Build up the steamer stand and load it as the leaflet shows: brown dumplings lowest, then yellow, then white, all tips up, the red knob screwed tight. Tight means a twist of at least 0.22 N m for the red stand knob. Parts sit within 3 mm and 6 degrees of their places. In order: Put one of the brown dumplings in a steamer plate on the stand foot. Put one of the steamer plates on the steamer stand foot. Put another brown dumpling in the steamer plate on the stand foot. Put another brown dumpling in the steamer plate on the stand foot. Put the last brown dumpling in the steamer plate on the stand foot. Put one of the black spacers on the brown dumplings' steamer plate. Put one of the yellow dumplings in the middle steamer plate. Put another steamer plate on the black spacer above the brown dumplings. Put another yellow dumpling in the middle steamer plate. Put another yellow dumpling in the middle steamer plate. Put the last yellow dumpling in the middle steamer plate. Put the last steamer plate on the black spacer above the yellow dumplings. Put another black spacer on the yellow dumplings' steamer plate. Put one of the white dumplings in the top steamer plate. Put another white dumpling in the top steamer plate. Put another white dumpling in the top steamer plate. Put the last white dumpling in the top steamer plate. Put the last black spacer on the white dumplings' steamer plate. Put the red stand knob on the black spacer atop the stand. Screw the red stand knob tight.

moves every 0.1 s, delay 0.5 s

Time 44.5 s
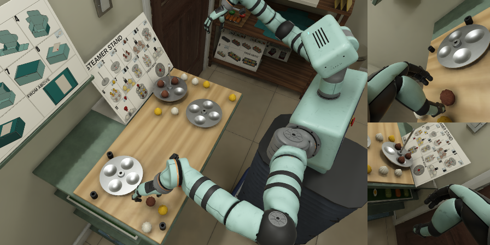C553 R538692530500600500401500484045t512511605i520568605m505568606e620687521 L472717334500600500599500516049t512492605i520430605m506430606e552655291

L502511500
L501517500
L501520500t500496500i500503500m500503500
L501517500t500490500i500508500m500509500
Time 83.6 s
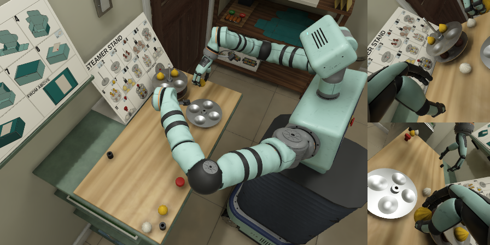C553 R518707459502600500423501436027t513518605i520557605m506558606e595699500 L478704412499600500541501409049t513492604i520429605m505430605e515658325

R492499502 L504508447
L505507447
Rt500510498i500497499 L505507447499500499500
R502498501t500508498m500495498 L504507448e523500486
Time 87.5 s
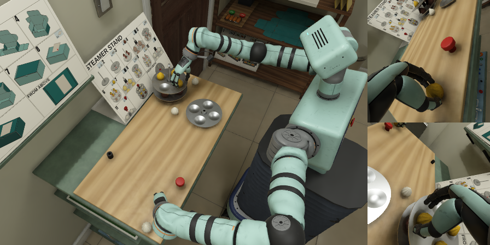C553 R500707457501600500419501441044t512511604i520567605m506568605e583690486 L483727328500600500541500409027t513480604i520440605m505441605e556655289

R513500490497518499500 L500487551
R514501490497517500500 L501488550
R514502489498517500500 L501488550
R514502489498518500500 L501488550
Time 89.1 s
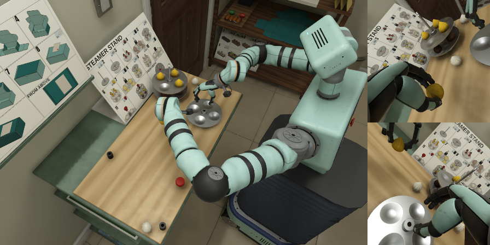C553 R523714436494599488408500540042t512512604i520567605m506566605e586695491 L481708411500600500541500409027t512480604i520440605m505441605e517657322

L500496544e497499545
L500497534e499501537
L501497523e500503525
L501498511
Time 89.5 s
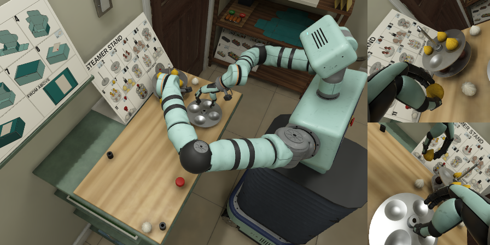C553 R524716435494599488409500542042t512512604i520567605m506566605e586695490 L481705434501600500541499409027t512480604i520440605m505441605e509657341

L501499503
R501498500
hold
hold
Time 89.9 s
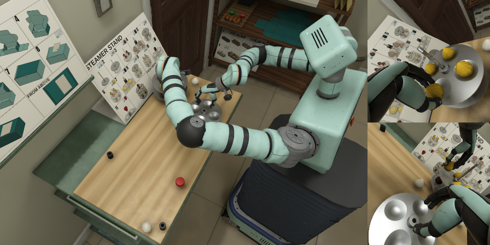C553 R524716435494599488409500542042t512512604i520567605m506566605e586695490 L480704453501600499541499409027t513480604i520440605m505441605e508657360

hold
R502505500 L501504499t501485496i499508498m499507497
R501512500 L501510498t501483496i499509498m499508497
R501518500499501500500 L501511499m500509497
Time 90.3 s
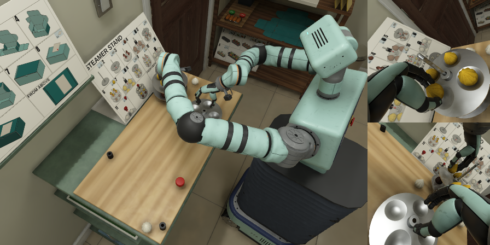C553 R524716435494599488409500542042t512512604i520567605m506566605e586695490 L480704456500600500541500409027t513480604i520440605m505441605e508658363

R501520500t500503500i500497500m500497500e506520498 L501509500t501487497i499507499m500506498
R501516500t500508500i500491500m500492500 L502504500t500496499i500502500m500502500
R502511500t500512500i500488500m500488500 L502500500t500501500i500499500m500499500
R502505500t500511500i500487500m500488500 L502499500t500501500i500499500m500499500
Rt500510500i499494500m500495500 Lt500502500i500498500m500498500
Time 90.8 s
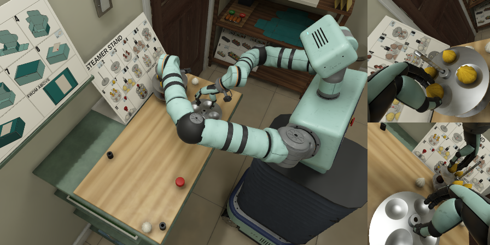C553 R524719435494599488409500542042t512512604i520567605m506566605e587697490 L480707456500600500541500409026t513480604i520441605m505441605e508659362

Rt500497500i499494500 Lt500502500i500497500m500497500
Rt501505498i499497498m499497498 L502497500t500506500i500494500m500494500
Rt501512496i499494498m499493497 L502489497t500506500m500494500
Rm499494498 L502480491t500505500
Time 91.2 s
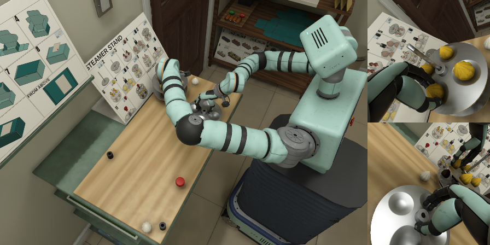C553 R524726435494599487410500543029t512518604i521560606m506560605e589704489 L480710455500600500541500409028t513481604i520440606m505441605e507660362

Rt501513497 L502478478
R503497500 L502481465t500499500i500501500m500501500
R505490504i499494498 L502487455t500499500
R508483510 L503493449500501500500
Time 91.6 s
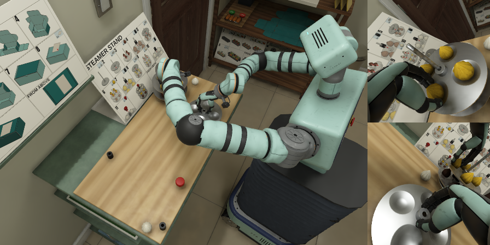C553 R524727435494599487410500543021t512520605i520553606m506555605e589704489 L480710455500600500541500409034t513484604i520436606m505437605e507660362

R509477523 L503498447499502499500
R509473534m500494498 L503501447499502499500
R509472543t501514496i499493498m500493497 L503503447
R508473547t501516495i499492498m500492497 L503505447499502500500
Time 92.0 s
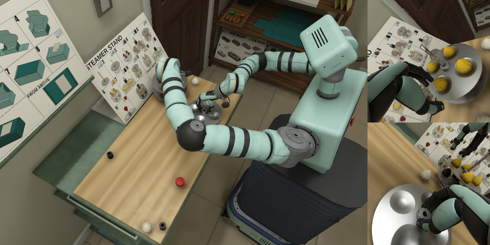C553 R524727435494599487410500543019t512523604i520554605m505554605e589704489 L480702446499600500542501409042t513488604i520433606m505433605e508656353

R507475548t501517495 L503506447
R506476548e522495522 L503506447499502499500
R506477550 L503507447
R506479550 L502508447499502499500
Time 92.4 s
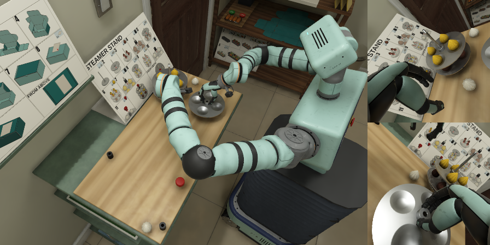C553 R527718444494599487410500543019t512523604i520554605m505554605e593699497 L481701424499600501540501408040t513487604i520434606m505434605e513656332

R505479550 L502508447499502499500
R505480550 L503508447499502500500
R506481550e516498510 L503508447499502500500
R506482551 L502509447500502499500e525499483
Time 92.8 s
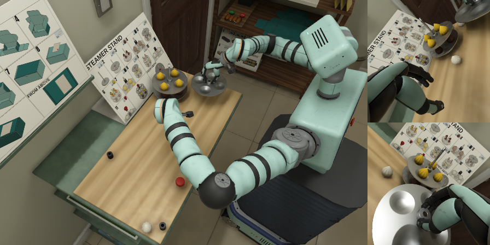C553 R530708465494599487410500543018t512523604i520553605m505554605e602695509 L481704400499600501537501407040t513487604i520434606m505434605e523656313

R505484551 L502509448500502499500e523502485
R505485550 L503508448499502500500
R506487548 L502508448
R506489545 L502508448499501500500
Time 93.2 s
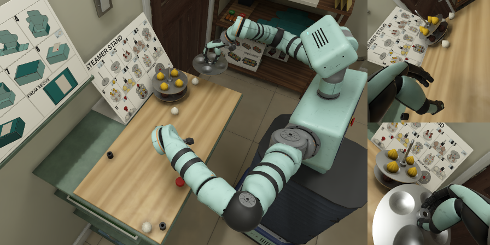C553 R531699487494599487410501543018t512523604i520553605m505554605e612691516 L482708377499600500535501406040t513487604i520434606m505434605e537654300

R505493535 L503507448499502500500
R504496524 L503506448
R503497513 L502505450e507507495
L502503454499501499500e506514494
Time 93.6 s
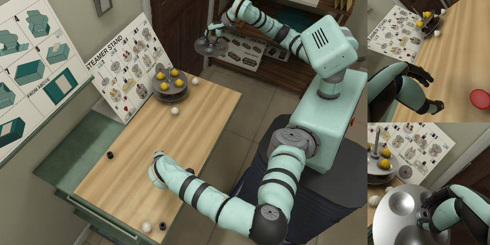C553 R533693509494599486410501543018t512523604i520553605m505554605e618690520 L483712354499600501532501405040t513487604i520434606m505434605e549653293

L502501464e503514495
L502500474e501507498
L502499487e499502500
hold
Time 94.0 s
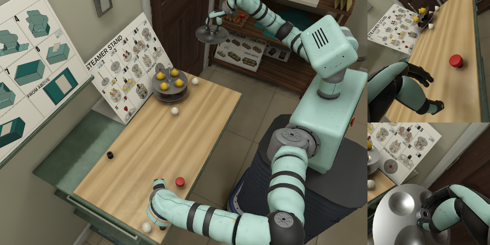C553 R535690525494599486410501543018t512523604i520553605m505554605e620688521 L483716331499600501530501405040t513487604i520434606m505434605e556654289

hold
hold
L501504500
L501512500
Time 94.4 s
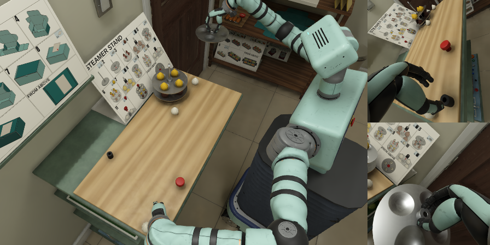C553 R535690526494599487410500543018t512523604i520553605m505554605e620688521 L483718314500600500529500404040t513487604i520434606m505434605e559659287

L501517501500500501500
L500519501t500497500i500504500m500503500
L501516500t500492500i500509500m500509500
L502511500t500488500i500513500m500512500
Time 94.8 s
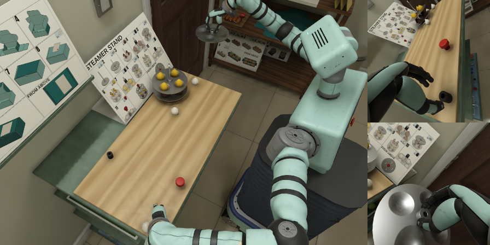C553 R535690526494599487410500543018t512523604i520553605m505554605e620688521 L484718314500600500529500404040t513487604i520434606m505434605e559659287

Lt500489500i500513500m500512500
Lt500489500i500507500m500506500
L501498500t500497500i500506500m500506500
Lt501498499i499504499m500502499
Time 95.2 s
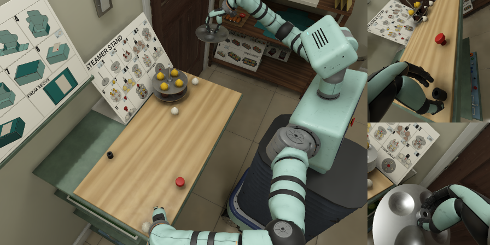C553 R535690526494599487410500543018t512523604i520553605m505554605e620688521 L483725314500600500529500404039t513487604i520435606m505435605e557660287

Lt501492497i498508497m500505497
L502498502t502484494i498510496m500506496
L502492508t502482494
L501486517t502484495m500505498
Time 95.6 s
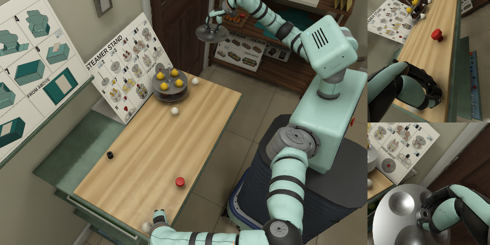C553 R535690526494599487410500543018t512523604i520553605m505554605e620688521 L483729314500600500529500404016t512476605i521447606m505447606e556661287

L501481529t502488497i499508498m500504499
L502479540
L502479546501500500500t503487496i498509497
L502479549t503485496i498510497m500506498
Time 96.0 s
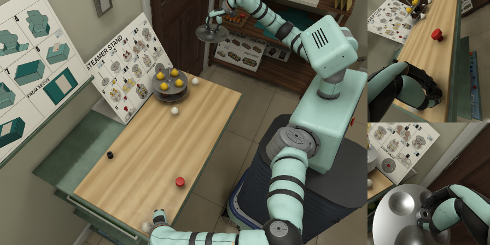C553 R535690526494599487410500543018t512523604i520553605m505554605e620688521 L483729314500600500529500404014t512476604i520449606m505450604e556661287

L502480550t503484495i497511496m499507497
L502480550t503483494
Rt502516495i498492497m500491496 L502481550
L502481551
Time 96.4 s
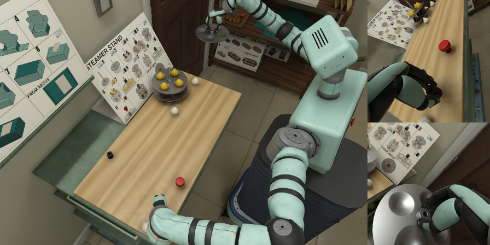C553 R535690526494599487410500543018t512523604i520553605m505554605e620688521 L483722326499600499529500404014t512475604i521449606m505449605e556658288

L502481551t502486495i499510496m500505498
L503482551t502487497i499509497m501504499
L503482551t502488497m501503499
L502482551
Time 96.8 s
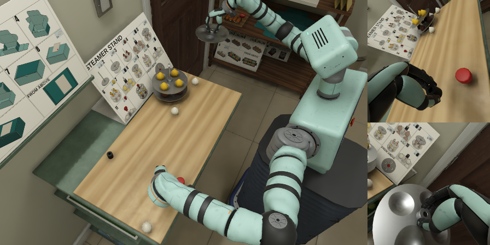C553 R535690526494599487410500543018t512523604i520553605m505554605e620688521 L484714348500600500529500404013t512475604i520449606m505450605e551656291

L502482550t503485496i498510497m500505498
L502483550t503483494i498511496m499506497
L502483551e471495534
L502483551t503483494e473492538
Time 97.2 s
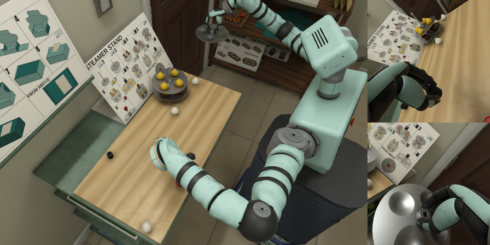C553 R535690526494599487410500543018t512523604i520553605m505554605e620688521 L484706371500600500529500404013t512475604i521449606m505450605e541654297

L502483551
L502484551
L502484551
L502485551
